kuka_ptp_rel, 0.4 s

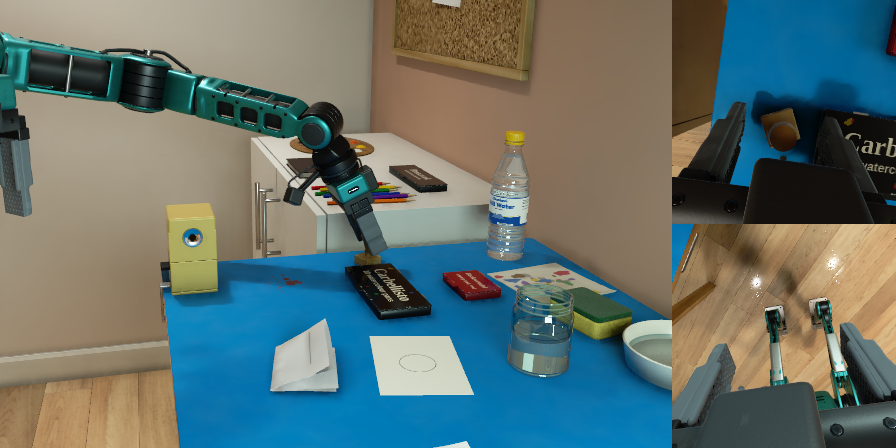R joints 91 9 -75 92 -89 105 -97, 409 24 227, 0 0 -100, 0 -100 0, 94. L joints 59 69 -67 56 69 -59 36, 500 654 45, 29 30 -91, 71 -71 0, 65. Torso joints 130. Camera 1008 -353 415, -47 83 -29, 87 50 2

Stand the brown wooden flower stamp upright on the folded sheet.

L: PTP_REL {A1 0.01, A2 -0.10, A3 0.00, A4 -0.21, A5 0.06, A6 0.01, A7 -0.14}
L: GRIP(59.6)
